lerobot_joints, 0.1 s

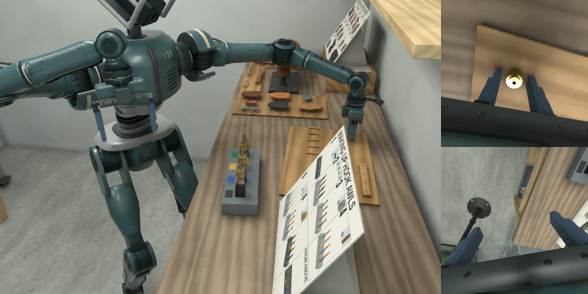R joints 116 50 -86 107 -74 103 -106, 428 -217 1115, 14 0 -99, 26 97 4, 110. L joints 83 71 -98 53 97 -77 -154, 438 631 842, 0 0 -100, 71 -70 0, 41. Torso joints 357. Base. Camera 1298 -543 1565, -72 49 -48, 57 82 -2
{"right_j1.pos": 115.6, "right_j2.pos": 50.4, "right_j3.pos": -86.3, "right_j4.pos": 106.7, "right_j5.pos": -74.1, "right_j6.pos": 103.0, "right_j7.pos": -106.5, "right_grip.pos": 100, "left_j1.pos": 83.0, "left_j2.pos": 71.2, "left_j3.pos": -97.8, "left_j4.pos": 52.7, "left_j5.pos": 97.0, "left_j6.pos": -77.2, "left_j7.pos": -153.8, "left_grip.pos": 37, "t1.pos": 356.7, "forward.pos": 0.0, "left.pos": 0.0, "turn_left.pos": 0.0}

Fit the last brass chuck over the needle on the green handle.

{"right_j1.pos": 115.6, "right_j2.pos": 50.4, "right_j3.pos": -86.3, "right_j4.pos": 106.7, "right_j5.pos": -74.1, "right_j6.pos": 103.0, "right_j7.pos": -106.5, "right_grip.pos": 100, "left_j1.pos": 83.1, "left_j2.pos": 71.3, "left_j3.pos": -97.7, "left_j4.pos": 52.8, "left_j5.pos": 96.9, "left_j6.pos": -77.3, "left_j7.pos": -153.7, "left_grip.pos": 11, "t1.pos": 356.7, "forward.pos": 0.0, "left.pos": 0.0, "turn_left.pos": 0.0}
